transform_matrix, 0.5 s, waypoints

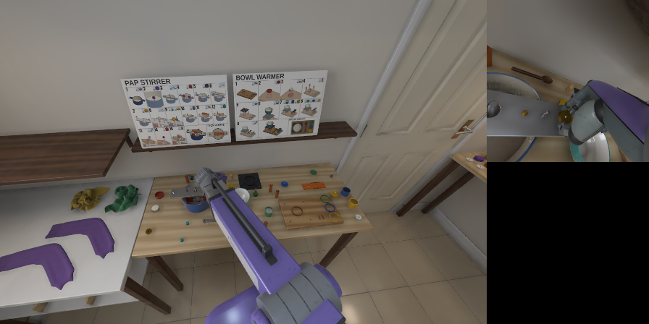R 664 -10 108, 0 1 -100, 71 -70 0, 18, tips 14 30 121, 24 62 123, 5 64 122, -8 28 65, -17 31 57. Base. Camera 31 136 892, 66 -31 -69, -43 -90 0
matrix: 0.704 0.710 0.001 0.664 0.710 -0.704 0.006 -0.010 0.005 -0.004 -1.000 0.108; gripper: 0.018; thumb: 0.014 0.030 0.121; index: 0.024 0.062 0.123; middle: 0.005 0.064 0.122; ring: -0.008 0.028 0.065; little: -0.017 0.031 0.057
base: 0.000 0.000 0.000

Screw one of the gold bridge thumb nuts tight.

matrix: 0.745 0.667 0.000 0.663 0.667 -0.745 -0.001 -0.011 0.000 0.000 -1.000 0.108; thumb: 0.014 0.029 0.121; index: 0.024 0.063 0.123; middle: 0.005 0.065 0.122; ring: -0.008 0.029 0.064; little: -0.016 0.031 0.058
